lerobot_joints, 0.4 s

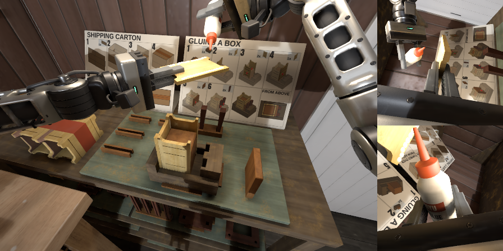R joints 77 5 -38 67 80 -62 29, 599 92 344, 33 88 -33, -46 45 76, 39. L joints 62 75 -67 133 0 -12 -8, 459 129 266, 71 -70 0, 0 0 -100, 7. Torso joints 423. Base. Head 14 42. Camera 121 20 423, 72 18 -67, 24 -97 0
{"right_j1.pos": 77.0, "right_j2.pos": 5.3, "right_j3.pos": -37.7, "right_j4.pos": 67.4, "right_j5.pos": 80.3, "right_j6.pos": -62.4, "right_j7.pos": 29.3, "right_grip.pos": 35, "left_j1.pos": 62.5, "left_j2.pos": 75.3, "left_j3.pos": -67.4, "left_j4.pos": 133.5, "left_j5.pos": -0.2, "left_j6.pos": -12.0, "left_j7.pos": -7.6, "left_grip.pos": 7, "t1.pos": 423.4, "forward.pos": 0.0, "left.pos": 0.0, "turn_left.pos": 0.0, "pan.pos": 14.0, "tilt.pos": 41.9}

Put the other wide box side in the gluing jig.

{"right_j1.pos": 72.0, "right_j2.pos": 9.3, "right_j3.pos": -36.1, "right_j4.pos": 76.8, "right_j5.pos": 78.4, "right_j6.pos": -63.2, "right_j7.pos": 50.3, "right_grip.pos": 34, "left_j1.pos": 62.4, "left_j2.pos": 75.3, "left_j3.pos": -67.3, "left_j4.pos": 133.5, "left_j5.pos": -0.3, "left_j6.pos": -12.0, "left_j7.pos": -7.5, "left_grip.pos": 0, "t1.pos": 423.5, "forward.pos": -0.1, "left.pos": 0.0, "turn_left.pos": 0.0, "pan.pos": 14.0, "tilt.pos": 41.9}
